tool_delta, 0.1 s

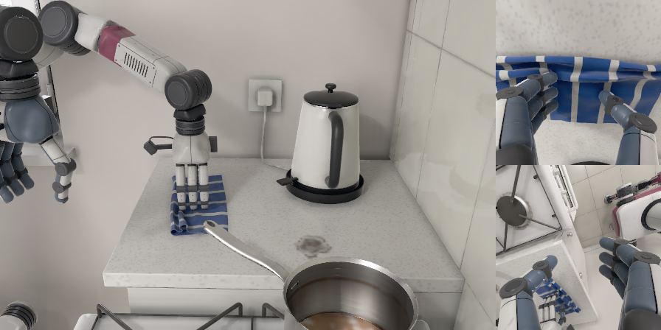R -320 333 641, 0 100 0, -96 1 29, 60, tips 0 -40 145, 23 38 147, 0 38 147, -23 38 147. L -116 483 905, 0 100 -1, -9 1 100, 59, tips 0 39 145, 23 -38 147, 0 -37 147, -23 -37 146. Camera 1416, 0 41 91, 100 0 0

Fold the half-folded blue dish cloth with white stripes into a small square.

R500500500500500500501t500501500i500500500m500500500r500499500 L500500503500500500501t500501500i500500500m500500500r500500500
